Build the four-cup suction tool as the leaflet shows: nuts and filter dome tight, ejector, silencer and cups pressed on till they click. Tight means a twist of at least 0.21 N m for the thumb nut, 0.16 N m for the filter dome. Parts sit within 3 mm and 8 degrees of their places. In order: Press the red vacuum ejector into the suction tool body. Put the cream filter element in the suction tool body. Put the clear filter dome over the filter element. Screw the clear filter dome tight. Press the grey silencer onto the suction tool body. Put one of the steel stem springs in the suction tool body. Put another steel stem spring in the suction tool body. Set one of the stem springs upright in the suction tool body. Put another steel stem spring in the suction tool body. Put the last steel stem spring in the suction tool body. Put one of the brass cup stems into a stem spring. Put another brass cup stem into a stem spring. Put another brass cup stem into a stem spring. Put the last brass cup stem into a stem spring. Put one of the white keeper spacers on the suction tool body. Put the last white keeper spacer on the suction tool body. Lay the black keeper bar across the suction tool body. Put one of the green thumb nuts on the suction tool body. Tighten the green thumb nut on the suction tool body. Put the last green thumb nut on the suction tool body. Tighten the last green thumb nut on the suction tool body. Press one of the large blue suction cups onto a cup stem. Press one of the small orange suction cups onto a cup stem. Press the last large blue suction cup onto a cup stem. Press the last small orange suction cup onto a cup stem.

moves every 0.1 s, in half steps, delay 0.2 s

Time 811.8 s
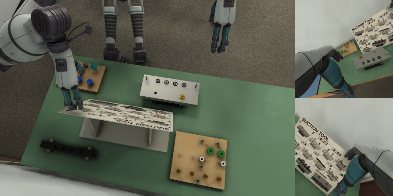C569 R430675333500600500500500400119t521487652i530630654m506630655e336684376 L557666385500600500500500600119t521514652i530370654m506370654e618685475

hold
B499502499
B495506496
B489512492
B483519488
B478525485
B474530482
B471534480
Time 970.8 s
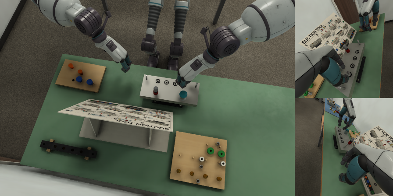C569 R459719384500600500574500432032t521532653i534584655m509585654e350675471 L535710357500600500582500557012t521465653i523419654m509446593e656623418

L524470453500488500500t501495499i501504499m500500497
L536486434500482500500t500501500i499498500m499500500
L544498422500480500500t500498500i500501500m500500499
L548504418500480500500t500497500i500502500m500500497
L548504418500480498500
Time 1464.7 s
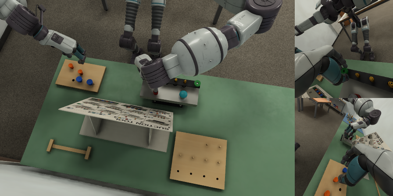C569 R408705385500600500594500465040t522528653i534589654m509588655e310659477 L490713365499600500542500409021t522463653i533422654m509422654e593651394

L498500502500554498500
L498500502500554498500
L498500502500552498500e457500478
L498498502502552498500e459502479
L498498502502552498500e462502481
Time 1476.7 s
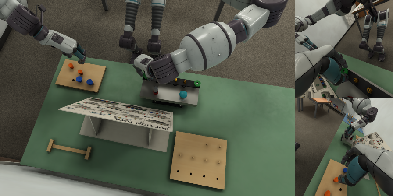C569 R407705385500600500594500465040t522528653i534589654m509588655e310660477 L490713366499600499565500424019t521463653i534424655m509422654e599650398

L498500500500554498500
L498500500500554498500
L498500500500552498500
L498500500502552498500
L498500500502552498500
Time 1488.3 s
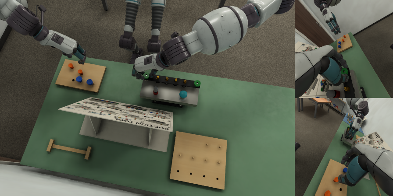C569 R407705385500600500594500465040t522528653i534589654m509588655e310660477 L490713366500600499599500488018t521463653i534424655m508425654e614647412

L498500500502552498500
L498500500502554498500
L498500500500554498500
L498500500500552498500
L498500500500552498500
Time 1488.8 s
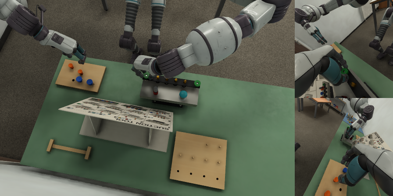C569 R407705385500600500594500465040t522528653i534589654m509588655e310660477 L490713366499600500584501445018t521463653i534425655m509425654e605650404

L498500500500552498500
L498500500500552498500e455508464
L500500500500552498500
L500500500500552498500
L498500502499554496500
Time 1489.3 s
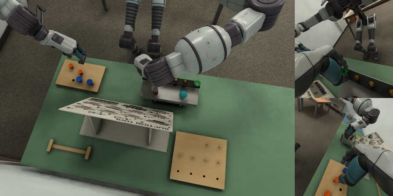C569 R407705385500600500594500465040t522528653i534589654m509588655e310660477 L490713366498600500552501414018t522463653i534424655m509425654e596651395

L498500500499554496500
L498500500499552496500
L500500500499552496500
L500500500499552496500t500482495m500505498
L500500500500554498500
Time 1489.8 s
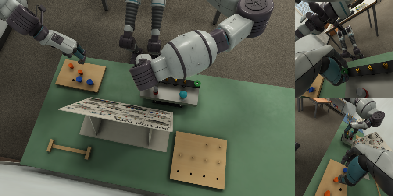C569 R407705385500600500594500465040t522528653i534589654m509588655e310660477 L490713366499600501509501400018t522463653i534425655m509425654e585650389

L498500502498552498500e464498482
L498500502498546498500e471502485
L500500502497540496500
L500500500499530496500
L500500500497520496500
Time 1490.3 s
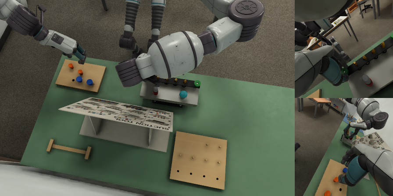C569 R407705385500600500594500465040t522528653i534589654m509588655e310659477 L490713366499600501468500405018t522463653i534425655m509425654e577650385

L500498500498510498500
hold
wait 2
Lt499486496i498507498m500504499
Lt500495499i499502499m500501500
Lt500501500i500499500m500499500
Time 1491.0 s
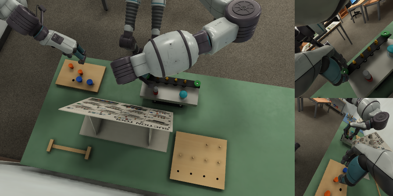C569 R407705385500600500594500465040t522528653i534589654m509588655e310659477 L490713366499600501459500409020t522464653i534423655m508424654e575649384

hold
Lt500501500m500499500
Li500499500m500499500
Lt500502500i500497500m500497500
L500500500t499505500i500492500m500493500
Li499493500m500492500
Lt499502500i499496500m500495500
Lt500499500i499500500m500499500
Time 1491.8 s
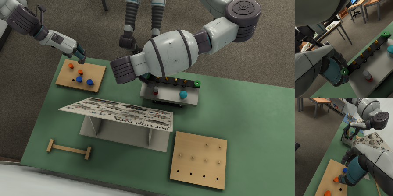C569 R407705385500600500594500465040t522528653i534589654m509588655e310659477 L490713366500600500459500409030t522468653i535418655m508419654e575649384

L500498500500494500500t500498500
L500494500500488500500
L502492500500478500500
L502492500500470500500
L500492502500462500500
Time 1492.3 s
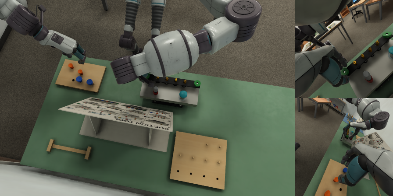C569 R407705385500600500594500465040t522528653i534589654m509588655e310659477 L490712366500600500464500407032t522468653i533416655m508416654e576649385

L500494500500460500500
L500496500500456500500
L502498500500450502500
L502498500500442502500e547508524
L502500500500434502500e554510528
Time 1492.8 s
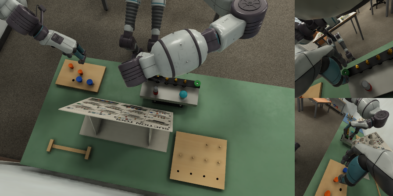C569 R407705385500600500594500465040t522528653i534589654m509588655e310659477 L490711366501600500498500400031t522468653i533416655m508416654e583648388

L500500500500430502500e559508534
L500498500500428502500e562502539
L500500502500428502500e563500543
L502502502500428502500e563502545
L500498500498430502500e562500547
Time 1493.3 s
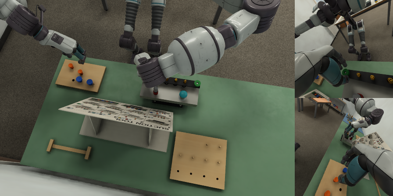C569 R407705385500600500594500465040t522528653i534589654m509588655e310659477 L490711366501600500553499415031t522468653i533416655m508416654e596649396

L502498500498430502500
L502502502498428502500
L500498500498428502500
L500498502498428502500
L500500502498430502500
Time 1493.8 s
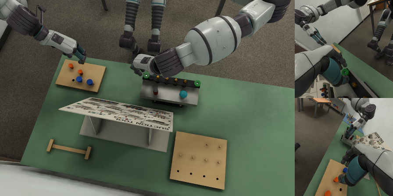C569 R407705385500600500594500465040t522528653i534589654m509588655e310659477 L490711366501600500593499462031t522468653i533416655m508416654e610647408

L500500502498430502500e537484544
L500500500498430502500
L500500500498430502500
L500500500498430500500
L500498500496432501500e504468520
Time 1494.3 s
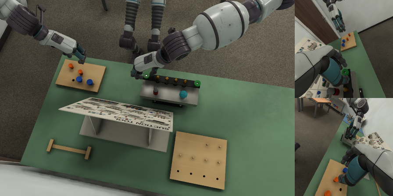C569 R407705385500600500594500465040t522528653i534589654m509588655e310659477 L490711366500600501597499523031t522468653i533416655m508416654e617641418

L498498500496434499500e498472509
L500500502498434498500e490474500
L500500500498432498500e480470490
L500500500498430498500e470470481
L498498500498428498500e458466471
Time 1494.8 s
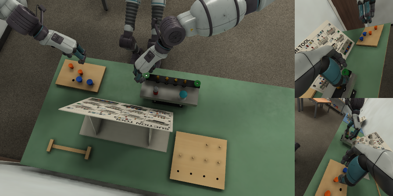C569 R407705385500600500594500465040t522528653i534589654m509588655e310659477 L490711366500600501569499573031t522468653i533416655m508416654e615634419

L498500500498434498500
L498498498498442498500
L500502498498450498500
L500504500499456496500
L500506500499460496500
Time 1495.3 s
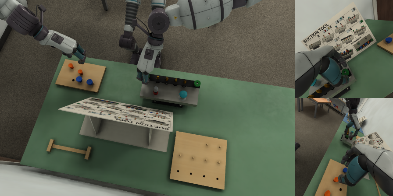C569 R407705385500600500594500465040t522528653i534589654m509588655e310659477 L490711366499600501519500598031t522468653i533416655m508416654e605626413

L500506500499464496500
L500508500500470498500e465490476
L500508500500478498500
L500506500500486498500
L500504500
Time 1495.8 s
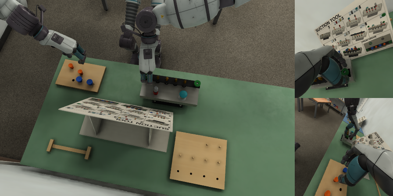C569 R407705385500600500594500465040t522528653i534589654m509588655e310659477 L490713366499600500488500599031t522468653i533416655m508416654e596622407

L500502500500498500500
L500502500500498500500
Lt500497500i500504500m501502500
Lt500495500i500506500m501504500
Lt500495500i500506500m500505500
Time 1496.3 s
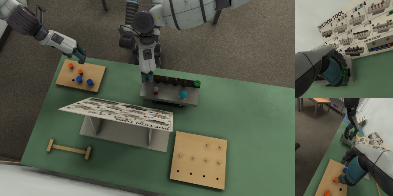C569 R407705385500600500594500465040t522528653i534589654m509588655e310659477 L490713366500600500483500599031t522468653i533416655m509416654e594621406

Lt500495500i500507500m500505500
Lt500500499i500507499m500505500
Lt500493498i500504498m500502499
Lt501483495i499507497m499506497
Lt502473492i498511496m499509495
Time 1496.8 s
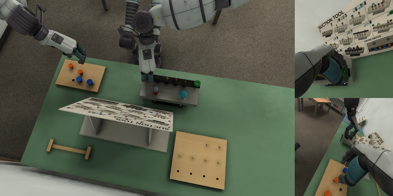C569 R407705385500600500594500465040t522528653i534589654m509588655e310659477 L490713366500600500483500599022t522465654i534424655m509422655e594621406

Lt502473491i498512496m499510495
Lm500510496
Lt502475492i498513496
hold
Lm499511496
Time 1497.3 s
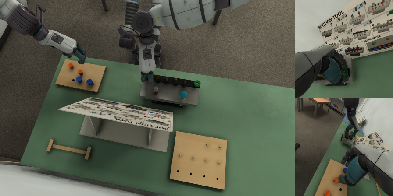C569 R407705385500600500594500465040t522528653i534589654m509588655e310659477 L490714366500600500483500599018t522462653i534424654m509422654e594621406

hold
L500500498500502500500
L500500498500506500500
L500498500500510500500
L502498500500514500500
L500500500500520500500
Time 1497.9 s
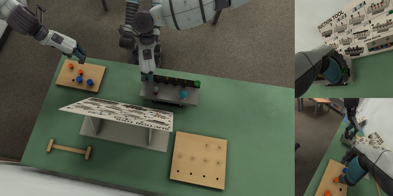C569 R407705385500600500594500465040t522528653i534589654m509588655e310659477 L490714366500600500485500599018t522462653i534424654m508423654e595622406

L500500500500524500500
L500500500500526500500
L502500500500526500500
L500500500500526500500
L500500500500524502500
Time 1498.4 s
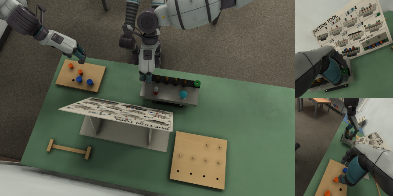C569 R407705385500600500594500465040t522528653i534589654m509588655e310659477 L490714366501600500503500600018t522462653i534424655m508423654e601624410

L500498500500524502500
L500498500500526502500
L500498500500526500500e527522515
L500498500500526500500e525522514
L500500500500526500500e523518514
